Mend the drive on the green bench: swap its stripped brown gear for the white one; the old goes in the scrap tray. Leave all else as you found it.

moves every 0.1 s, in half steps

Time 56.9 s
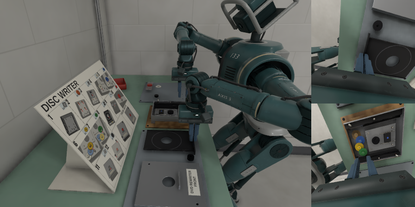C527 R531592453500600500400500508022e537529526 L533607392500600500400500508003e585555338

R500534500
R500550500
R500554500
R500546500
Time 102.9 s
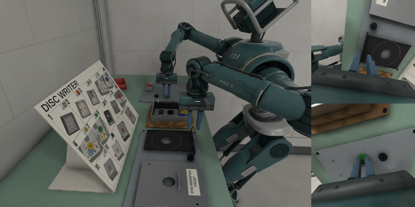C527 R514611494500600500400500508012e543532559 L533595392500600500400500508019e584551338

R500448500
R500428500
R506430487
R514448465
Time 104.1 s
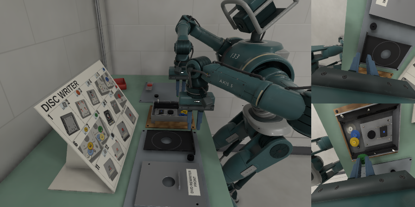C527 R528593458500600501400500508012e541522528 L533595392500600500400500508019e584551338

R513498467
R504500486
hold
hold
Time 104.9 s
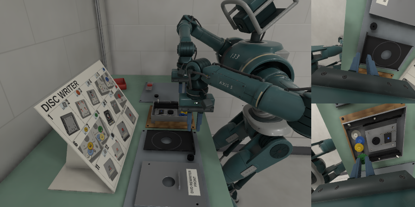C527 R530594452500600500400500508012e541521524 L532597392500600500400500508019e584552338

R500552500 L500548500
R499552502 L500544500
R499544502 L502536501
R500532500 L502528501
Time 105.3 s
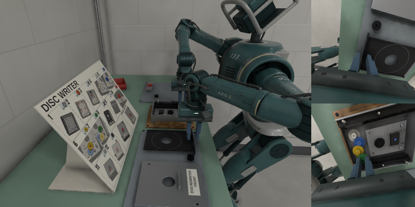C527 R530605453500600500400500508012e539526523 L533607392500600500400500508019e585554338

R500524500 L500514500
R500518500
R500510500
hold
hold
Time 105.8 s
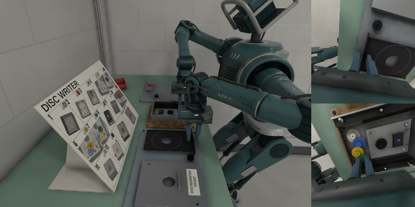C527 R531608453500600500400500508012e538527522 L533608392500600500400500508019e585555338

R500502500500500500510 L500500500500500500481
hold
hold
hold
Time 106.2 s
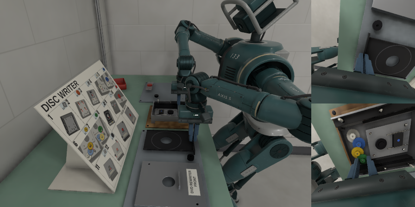C527 R530608453500600500400500508022e538527522 L533608392500600500400500508003e585555338

hold
hold
R502494501 L500490500
R502476501 L500470500
R498454504500500500525 L498446499
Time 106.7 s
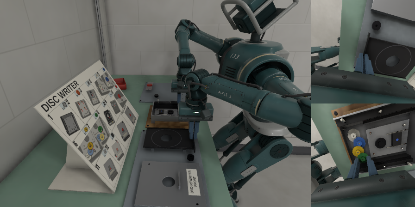C527 R531606453500600500400500508022e539527523 L533605392500600500400500508003e585554338

R493440510 L500428500
R484450530 L501432516
R472470555 L505450542e474446512
R459488578 L509470570e458430524
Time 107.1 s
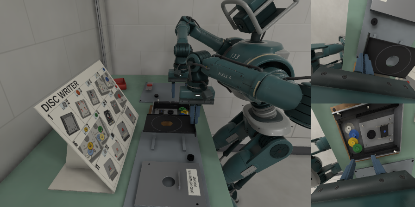C527 R526596461500600500400500508047e540523530 L533591398500600499400500508003e582546340

R453500586 L513488595e445416536
R453504591 L513496608
R452504592e512506574 L514500612
R452502592 L515500613
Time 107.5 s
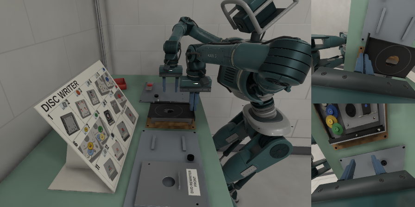C527 R518596478500600500400500508047e542524547 L536590417500600499400500508003e569527351

R453502591 L515500613
R453504591 L513506603e436446585
R452504592 L512518587e440470576
R450502592 L507530561e446500550
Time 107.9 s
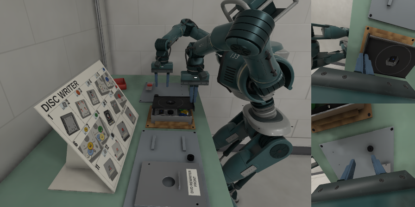C527 R507597500500600500400500508047e546527561 L540593441500600499400500508003e555514369

R453502591 L502536528e461518522
R454504589 L499530506
R453504591 L500516500
R454502589
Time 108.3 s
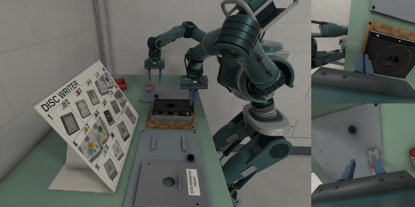C527 R497598520500600500400500508047e550531570 L540598443500600500400500508003e549517373

R456502583
R463502569
R473502549e507504510
R485502528
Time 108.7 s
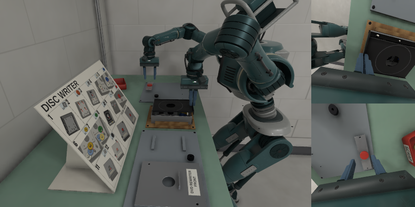C527 R491599533500600500400501508047e552534575 L540598443500600500400500508003e549517373

R495500511
hold
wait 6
R501500498
hold
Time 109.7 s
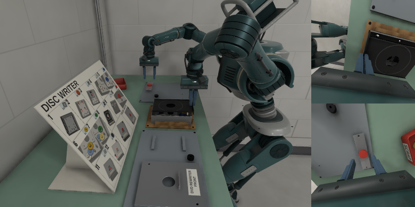C527 R491598533500600500400500508047e552534575 L540598443500600500400500508003e549517373

hold
hold
R500520500 L500510500
R501540498 L500518500
R501550498 L500522500
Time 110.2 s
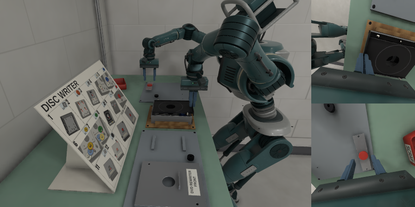C527 R491602533500600500400500508047e551536575 L540600443500600500400500508003e549517373

R501544498 L500520500
R500536500 L500520500
R500526500 L500518500
R500514500
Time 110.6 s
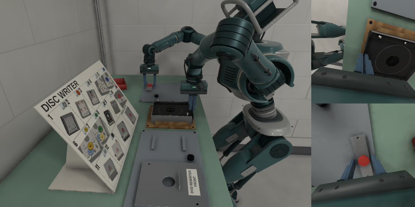C527 R491610533500600500400500508047e550539575 L540603443500600500400500508003e547518374

hold
hold
hold
R498500499500500500479 L500502500500500500517
hold
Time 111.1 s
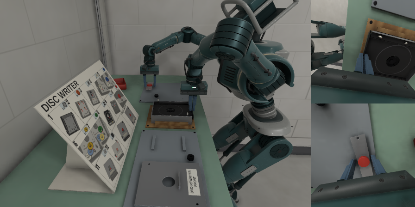C527 R491611533500600500400500508044e550540575 L540604443500600500400500508005e547518374

R500500500
hold
hold
hold
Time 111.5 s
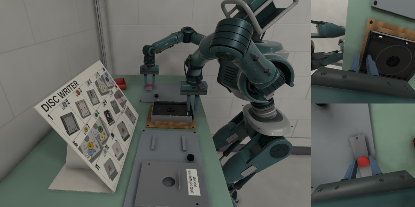C527 R491611533500600500400500508035e550540575 L540604443500600500400500508020e547518374

R500488500 L500488500
R500470500 L500470500
R500448500 L497458488500500500504
R501430498e509466495 L491456467
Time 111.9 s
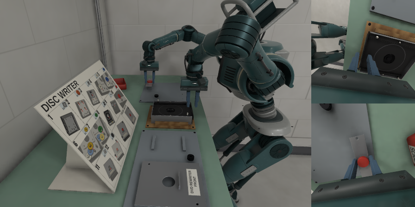C527 R491603533500600500400500508035e551537575 L540598441500600500400500508024e550517372

R505432485 L486468440
R512450459 L481484414e557546416
R521472432 L477496399e564566411
R527488409 L474500395
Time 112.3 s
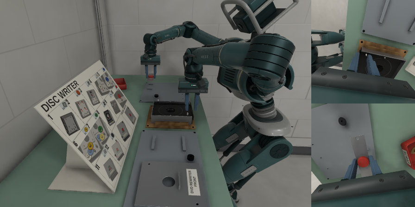C527 R494594523500600500400500508035e551531572 L535594423500600500400500508024e561525356

R532496398 L474500395500500500500
R533500396 L474502395
R532500394e477480441 L475502393
R532500394 L473500392
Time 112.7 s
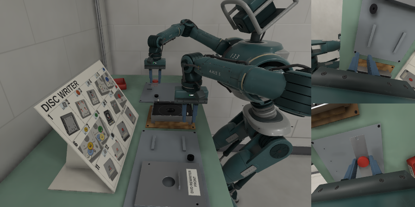C527 R499594503500600500400500508035e545528561 L530594403500600501400500508024e575541343

R533500396 L473500392
R534500394 L473500392
R531500395 L475500393
R531500395 L473500392
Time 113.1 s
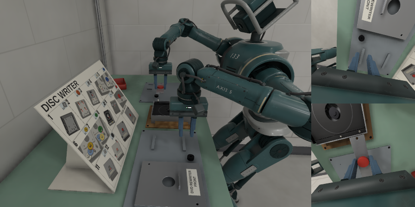C527 R506594478500600500400500508035e541526545 L524594378500600501400500508024e585554338

R531500395 L473500392
R533498396e495494412 L473500392
R532498398 L474500395
R530498404 L475500402
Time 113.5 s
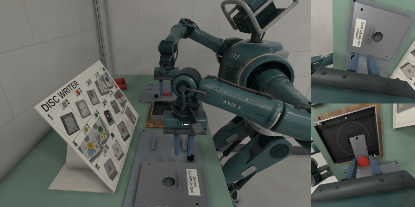C527 R513593456500600500400500508035e539525527 L518594356500600501400500508024e588559337

R526500417 L478500415
R518500442 L484498440
R511500468 L490496464
R504500486
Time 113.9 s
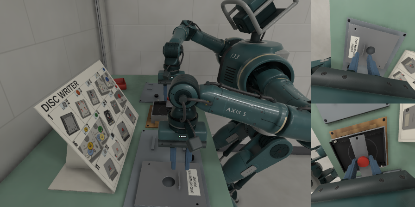C527 R516593445500600500400500508035e540527515 L515594345500600501400500508024e588559337

L497500496
hold
hold
hold
R500512500 L500520500
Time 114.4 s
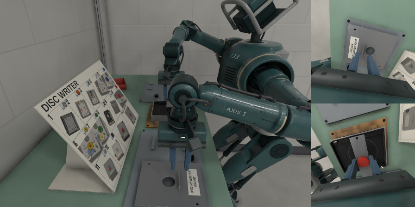C527 R516593445500600500400500508035e540527515 L515594345500600500400500508024e588558337

R499526497 L500540500
R500538496 L498548499500498500500
R500540496 L498544499
R501532498 L500538500
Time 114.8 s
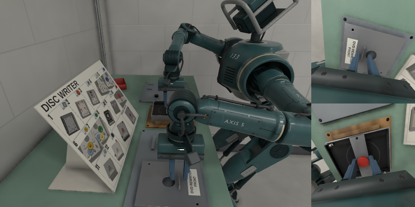C527 R516601444500600500400500508035e538530514 L515604345500600500400500507024e589561337

R500522500 L500528500
R500518500 L500514500
R500516500
hold
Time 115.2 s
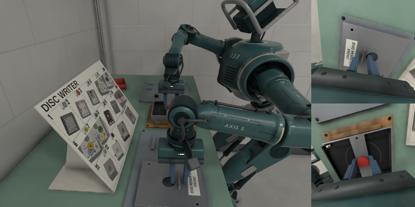C527 R516603444500600500400500508035e538532513 L515607345500600500400500507024e589562337

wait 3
R498506499
R498500499
R498502499
R498508499
hold
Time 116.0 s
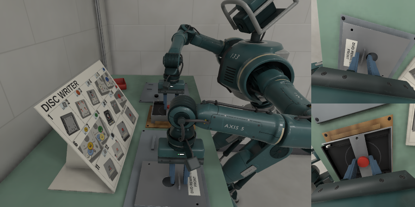C527 R516603444500600500400500508035e538532514 L515606345500600500400500507024e589562337

hold
R498508499
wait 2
R500502500
R501498498
R503502499
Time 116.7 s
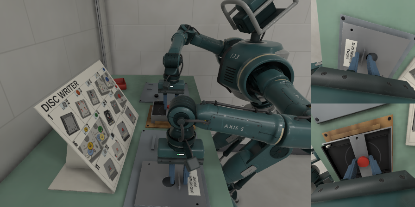C527 R516603444500600500400500508035e538532514 L515607345500600500400500507024e589562337

R503508499
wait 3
R500504500
R500498500
R498502499
R498508499
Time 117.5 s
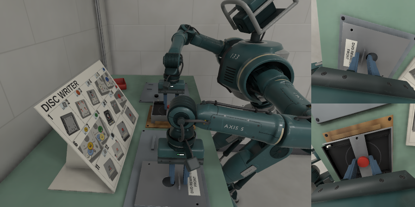C527 R516603444500600500400500508035e538532513 L515607345500600500400500507024e589562337

hold
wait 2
R499502502
R501498503
R501502503
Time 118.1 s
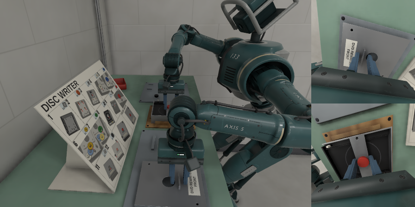C527 R516603444500600500400500508035e538532514 L515607345500600500400500507024e589562337

R501508503
R499508502
hold
hold
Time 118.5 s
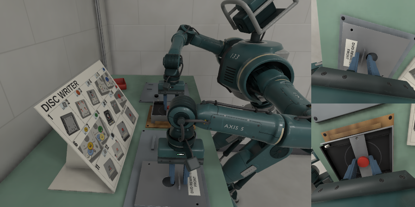C527 R516604445500600500400500508035e538532514 L515607345500600500400500507024e589562337

hold
R500500500500500500513 L500500500500500500476
hold
hold
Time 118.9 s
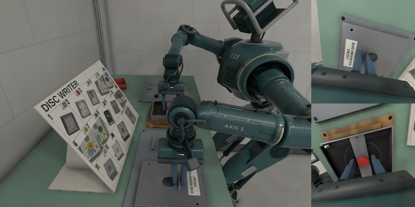C527 R516604444500600500400500508048e538532514 L515607345500600500400500507007e589562337

hold
hold
hold
R500496500 L500498500
R500480500 L500480500
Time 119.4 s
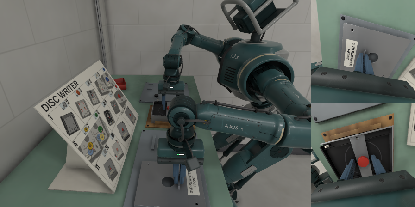C527 R516604444500600500400500508048e538532514 L515607345500600500400500507003e589562337

R498464504500498500488e507478503 L500458500
R492458521500486500500 L499436502
R486466544500470500500 L501428507
R477482573500450500500 L501440531
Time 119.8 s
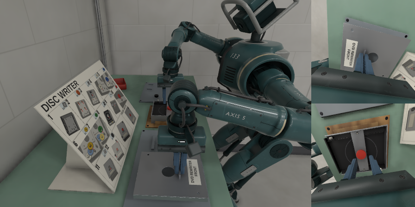C527 R515597447500600500400500501036e538528518 L515597345500600500400500507003e588559337

R470498592500436500500 L503462559
R466508601500430500500 L504482586
R467508599500432500500 L506494600e483478503
R468506600502430501500 L509500608e480474506
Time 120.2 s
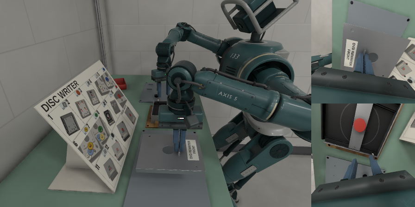C527 R508597469500600499413500451036e537531537 L516590362500600500400500507003e585554338

R468506600502430501500 L510500611e471464511
R469506594503434499500 L506498609e467454513
R471506586503440499500 L506498609e460448519
R477504567500452500500 L507498612e452444526
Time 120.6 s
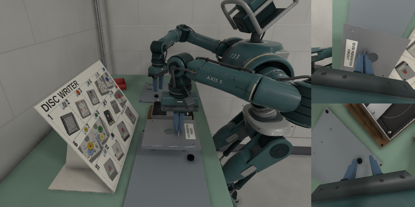C527 R502598489500600500446500416036e539535553 L518590385500600500400500507003e578544341

R486504544500468500500 L508500610
R494500522502484501500 L508500610
R497500505 L506498609
R500500500 L505498611
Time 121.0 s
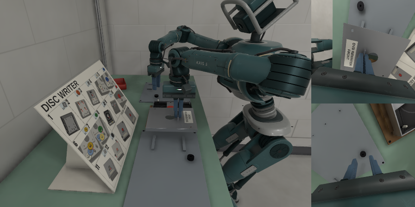C527 R500599495500600500459500409036e541537558 L520590408500600500400500507003e567531350

L505500611e434450564
L505498613e433456572
L506500609502502501500
L505502602
